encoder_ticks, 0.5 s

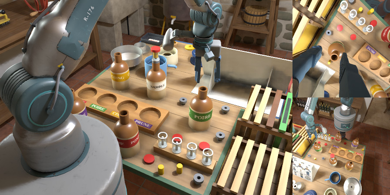R joints 45 39 99 0 41 -40, 431 -404 269, -1 0 -100, 9 100 0, 52. Torso joints 319. Base. Camera -410 -293 829, 79 9 -61, 8 -100 -4
2561,2496,3175,2042,2520,1597,52,319,0,0,2048

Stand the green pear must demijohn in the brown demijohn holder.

2528,2568,3115,2049,2507,1635,52,319,0,0,2048
